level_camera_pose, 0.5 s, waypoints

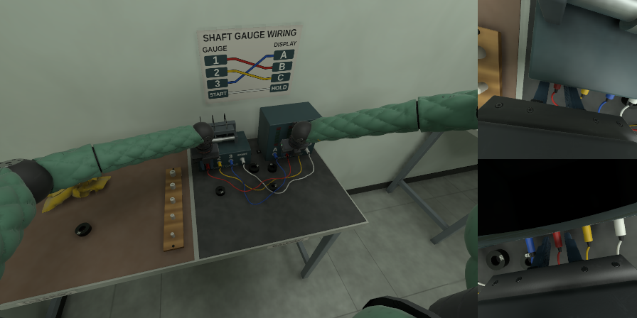R 229 686 731, -10 91 40, 98 0 22, 28. L -143 688 650, -3 99 13, 98 0 22, 28. Base. Camera 739, 0 70 71, 100 0 0
R557671433490591540598500522028 L464672412497599513598500522028 B500500500

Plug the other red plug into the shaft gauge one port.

R557671432491591541598501521028 L464672412497599514598500522028 B499500500
